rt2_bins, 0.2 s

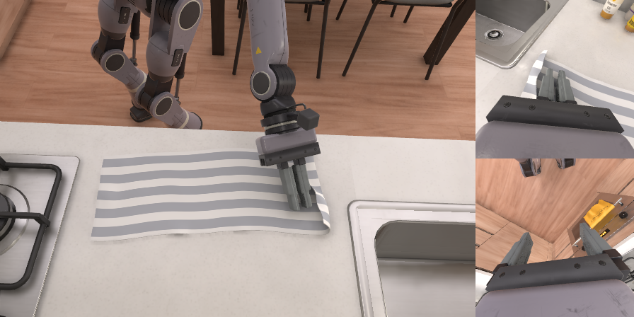R 341 12 605, 0 0 -100, 0 100 0, 94. L 261 902 400, 39 76 -52, 88 -47 -2, 11. Camera 533 1007 972, -38 -36 -85, -73 69 3

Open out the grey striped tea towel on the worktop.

0 128 128 128 128 128 128 0 128 128 128 128 128 128 239
